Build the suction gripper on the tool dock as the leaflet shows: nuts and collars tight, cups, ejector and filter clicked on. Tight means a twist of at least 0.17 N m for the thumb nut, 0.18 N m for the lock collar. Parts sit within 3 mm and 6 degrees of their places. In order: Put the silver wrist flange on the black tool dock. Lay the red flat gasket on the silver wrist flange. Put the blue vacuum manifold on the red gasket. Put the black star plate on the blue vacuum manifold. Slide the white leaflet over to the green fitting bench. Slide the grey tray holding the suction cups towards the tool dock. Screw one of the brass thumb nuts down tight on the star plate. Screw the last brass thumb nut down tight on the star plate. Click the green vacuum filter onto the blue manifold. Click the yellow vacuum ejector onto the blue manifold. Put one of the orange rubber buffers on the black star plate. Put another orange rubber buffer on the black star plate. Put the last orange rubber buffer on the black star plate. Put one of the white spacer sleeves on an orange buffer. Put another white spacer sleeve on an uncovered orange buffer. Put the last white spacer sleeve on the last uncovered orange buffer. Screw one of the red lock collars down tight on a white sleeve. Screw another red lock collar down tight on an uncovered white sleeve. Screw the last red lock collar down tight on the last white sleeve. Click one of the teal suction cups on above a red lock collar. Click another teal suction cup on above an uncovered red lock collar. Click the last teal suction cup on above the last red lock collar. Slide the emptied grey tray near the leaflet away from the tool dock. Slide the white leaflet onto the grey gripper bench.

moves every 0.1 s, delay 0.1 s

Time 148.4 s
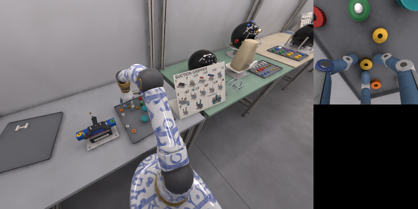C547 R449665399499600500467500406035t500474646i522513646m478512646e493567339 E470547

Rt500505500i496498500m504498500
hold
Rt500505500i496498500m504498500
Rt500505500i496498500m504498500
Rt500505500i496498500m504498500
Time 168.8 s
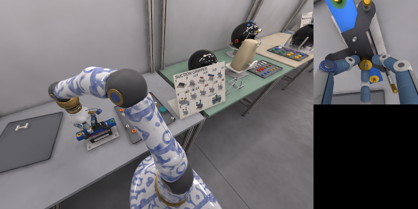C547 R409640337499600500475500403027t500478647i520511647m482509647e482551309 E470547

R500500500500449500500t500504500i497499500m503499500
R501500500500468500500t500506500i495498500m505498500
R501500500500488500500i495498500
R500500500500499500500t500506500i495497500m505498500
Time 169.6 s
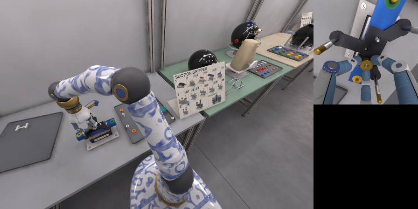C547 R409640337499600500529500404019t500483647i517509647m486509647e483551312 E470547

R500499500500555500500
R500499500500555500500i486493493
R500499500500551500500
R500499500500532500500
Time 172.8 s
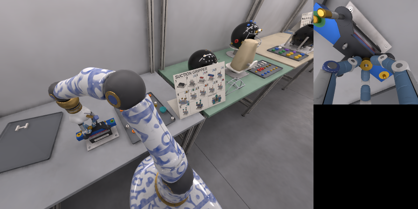C547 R410640337499600502426501433020t500483647i517509647m485508646e480550306 E470547

R500500499500492500500t500499500i502501500m498501500
R500500500499473500500t500498500i502501500m498502500
R500500500499455500500t500498500i502501500m497502500
R500500501500447500500t500498499i501501500
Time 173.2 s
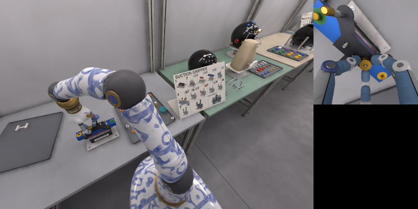C547 R410640337499600501440500420024t500480647i519510647m484509646e481550308 E470547

R500500500500445500500t500498499e503501506
R500500500500445501500
R501500500500449501500t500503500i497499500m502499500
R501500501500468500500i495498500m504498500
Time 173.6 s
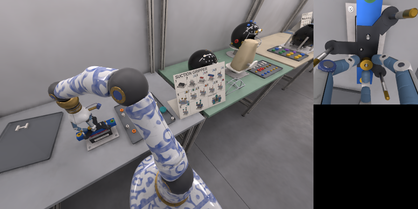C547 R409640337499600500517500401028t500478646i520510647m481511646e482551311 E470547

R500500501500488500500t500504500
R500499500500499500500t500504500i495498500m504498500
R500500500500506500500t500504501i500500499m500500499
R500500500500526500500t500501500i497499499m502499499
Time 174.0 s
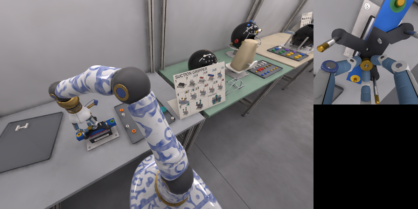C547 R409640337499600499543500410021t500482647i517509648m484509647e483551312 E470547

R500500500500545500500t500504498i492496496m507495496
R500500500500553500500t500508495i486493493m513492494
R500499500500556500500t500510495i484492492m514491493
R499499500500555500500i484494492
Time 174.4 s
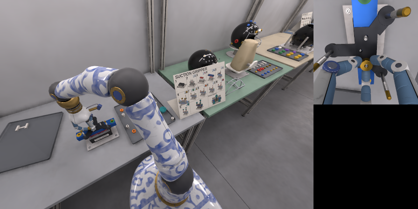C547 R409640337499600500489500401019t500484646i517508647m485509646e482551309 E470547

R499499500500552500500t500507497i488496495m510494495
R499499500500534500500t500502499i496499499m503498499
R499499499500513500500t500499500i500501500m499501500
R499500499500501500500t500499500i501502500m498501500
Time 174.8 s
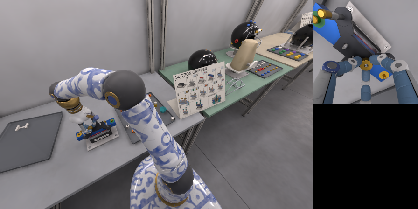C547 R410640337499600501427500431019t500483646i517507647m486508646e480550306 E470547

R500500500500492500500t500499500i501502500m498501500
R500500500500473500500t500499500i502502500m497502500
R500500500500455500500t500498499i502502500
R500500500500446500500
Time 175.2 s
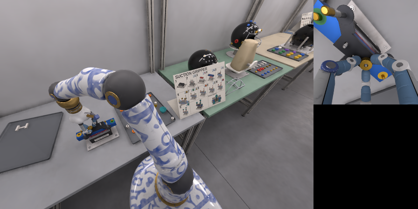C547 R410640337499600501439500421023t500481647i519508647m484510646e481550307 E470547

R500500500500446500500
R500499500500446500500t500499500i500501500m499500500
R500499500500448500500t500501501i496500500m502499501
R501500500500467500500t500503501i494499500m503497501
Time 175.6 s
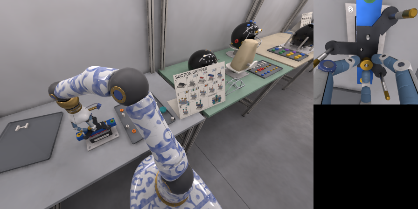C547 R409640337499600500516500401027t500479646i520510647m482511646e482551311 E470547

Rt500504501m504497500
Rt500505500i499500500m505497500
R500500500500506500500t500506500i500500499m502499499
R500500500500525500500t500503499i495497498m504498498
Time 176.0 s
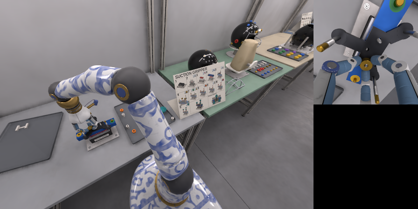C547 R409640337499600499544500410021t500482647i517510647m484509647e483552313 E470547

R500501500500545500500t500506497i489494495m508495495
R500501500500553500500t500508495i485493493m512492493
R500500500500556500500t500509495i485493493m512492493
R500500500500556500500t500510495i484493492m513492493
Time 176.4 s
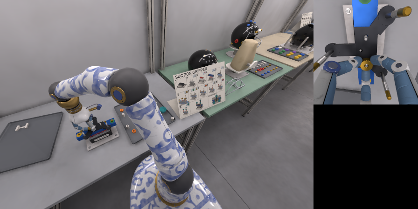C547 R409640337499600500489500401018t500484647i517509647m486508646e482551310 E470547

R499500500500551500500i483493492m514492493
R499500500500532500500i484493492m514493493
hold
hold
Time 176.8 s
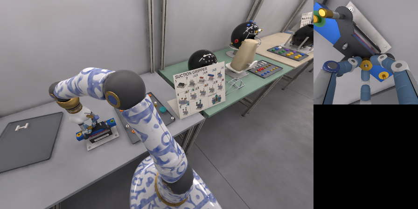C547 R410640337499600501428500431018t500484646i517508646m486508646e480550307 E470547

hold
R499499499500501500500t500505498i491497497m507496497
R499499499500502500500t500501500i499500500m501500500
R499499500500499500500t500499500i501500500m499501500
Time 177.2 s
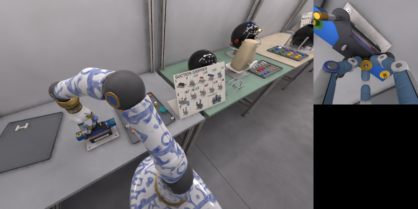C547 R410640337499600501426500433019t500483647i517508647m486508646e480550306 E470547

R499500500500492500500t500499500i501501500m499501500
R500500500500473500500t500498499i501501499m498501499
R500500500500455500500t500498499i502502499m497502499
R500500500500447500500t500497499i503502500m497502500
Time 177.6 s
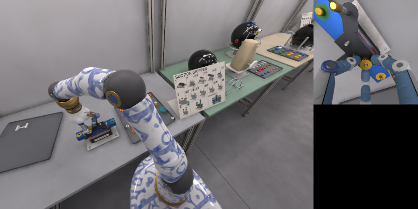C547 R410640337499600501447500415023t500480647i519509647m484509646e481550307 E470547

R500500500500445501500t500498500i501501500
R500499500500445501500
R500499500500449500500t500502500i497500500m502499500
R500500500500468500500t500505500i495499500m504498500
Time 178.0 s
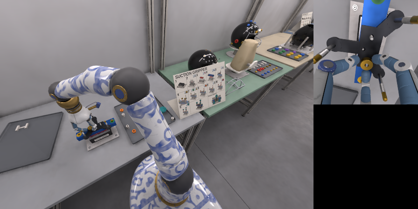C547 R409640337498600500526500404028t500478646i520510646m482510646e483551311 E470547

R500501500500489500500i496498500
Rt500504500i501500500m504498500
R500500500500506500500t500504500i501500500m500500501
R500500500500526500500t500502500
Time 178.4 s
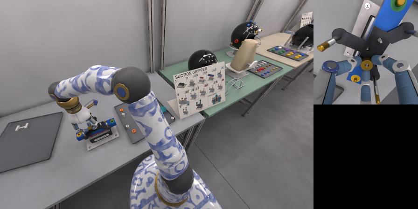C547 R409640337499600499543500410021t500483647i519511647m485509647e483552313 E470547

R501500500500545500500t500503498i493496497m505497497
R501500500500553500500t500506497i489494496m510494495
R501500500500554500500t500509495i487493494m513492493
R500499500500554500500t500510495i487494494m513492493
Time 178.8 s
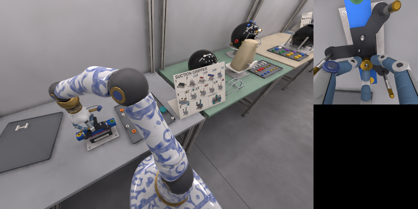C547 R409640337498600500479500402019t500484646i517508646m486508646e482551310 E470547

R500499500500552500500t500508497i489496496m510494495
R499499499500534500500t500502499i496499499m503498499
R499499499500513500500t500499500i500501500m499501500
R499499499500501500500t500499500i501502500m498501500
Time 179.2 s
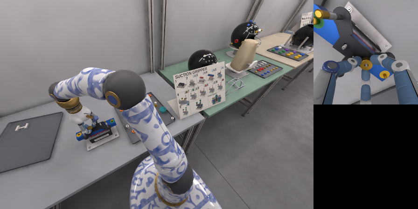C547 R410640337499600501426500433019t500483647i518508647m486508647e480550307 E470547

R500499499500492500500t500499500i501502500m498502500
R500500499500473500500t500498500i502502500m497502500
R500500500500455500500t500498499
R500500501500447500500i501500500e502502506
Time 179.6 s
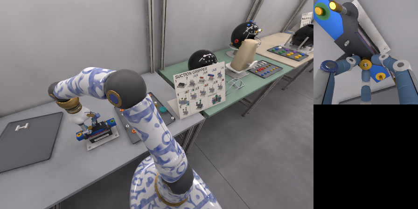C547 R409640337499600501447500415025t500479647i520510647m484510647e481550307 E470547

R500500501500445500500m498501500
R500499500500446500500t500499500i499501500m498501500
R501499500500450500500t500502501i496500500m502498500
R501500500500468500500t500504501i495499500m504497500
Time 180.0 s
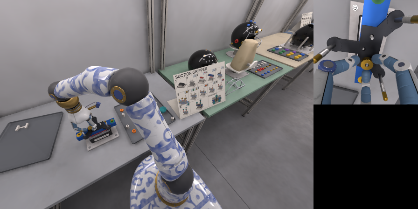C547 R409640337499600500526500403028t500478646i520510647m481511647e482551311 E470547

R500501500500488500500i495498500
R500500500500499500500t500506500i498499500m504497500
R500500500500506500500t500506500i500500499m501500500
R500500500500525500500t500504499
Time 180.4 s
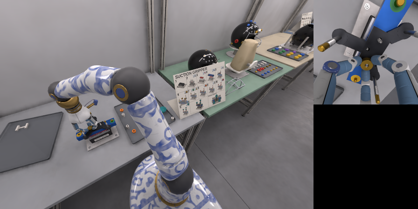C547 R409640337499600500543500410020t500483647i517510647m484509647e483551312 E470547

R500500500500545500500t500504498i492496497m507496497
R501500499500553500500t500508495i485493494m512493494
R501499499500555500500t500511494i482491492m515491492
R500499499500555500500i483493492
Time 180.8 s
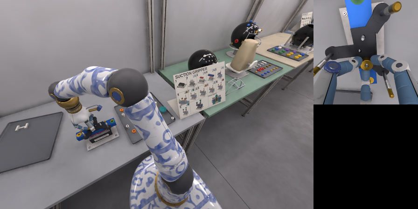C547 R410640337499600501468500405018t500484647i517508647m485507647e481550308 E470547

R500499499500551500500t500509496i488495495m511495495
R499499499500533500500t500503499i496498499m504499499
R499499500500513500500t500499500i501500500m500501500
R499500500500501500500t500499500i501501500m499501500
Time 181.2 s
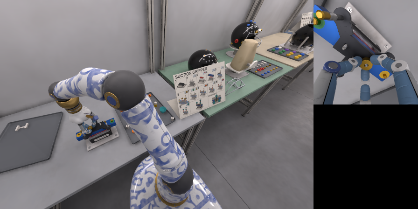C547 R410640337499600501426500433019t500483647i518508647m485507647e480550306 E470547

R500500499500492500500t500499500i501502500m498501500
R500500500500474500500t500498500i501502500m497502500
R500500500500455500500t500495499i503503499m496503499
R500500500500446500500t500495499i502502500m497503500
